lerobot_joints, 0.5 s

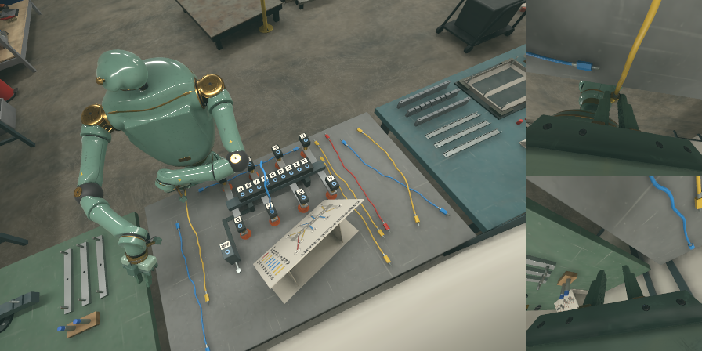R joints 82 16 -75 64 70 -100 -75, 687 -169 140, 50 -26 -82, 46 89 -1, 30. L joints 76 11 -91 106 122 -105 135, 282 -26 60, -34 -3 -94, 10 -99 0, 15. Torso joints 344. Base. Camera 920 360 1087, -50 -1 -87, 21 97 -13
{"right_j1.pos": 82.0, "right_j2.pos": 16.0, "right_j3.pos": -75.1, "right_j4.pos": 64.1, "right_j5.pos": 70.4, "right_j6.pos": -100.4, "right_j7.pos": -75.3, "right_grip.pos": 27, "left_j1.pos": 75.8, "left_j2.pos": 10.5, "left_j3.pos": -91.2, "left_j4.pos": 106.2, "left_j5.pos": 121.6, "left_j6.pos": -105.4, "left_j7.pos": 134.7, "left_grip.pos": 13, "t1.pos": 344.3, "forward.pos": 0.0, "left.pos": 0.0, "turn_left.pos": 0.0}

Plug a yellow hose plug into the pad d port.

{"right_j1.pos": 82.0, "right_j2.pos": 16.1, "right_j3.pos": -75.0, "right_j4.pos": 64.3, "right_j5.pos": 70.4, "right_j6.pos": -100.5, "right_j7.pos": -75.2, "right_grip.pos": 27, "left_j1.pos": 75.5, "left_j2.pos": 4.5, "left_j3.pos": -90.9, "left_j4.pos": 101.1, "left_j5.pos": 123.1, "left_j6.pos": -108.4, "left_j7.pos": 131.5, "left_grip.pos": 0, "t1.pos": 343.8, "forward.pos": 0.0, "left.pos": -0.8, "turn_left.pos": 5.3}
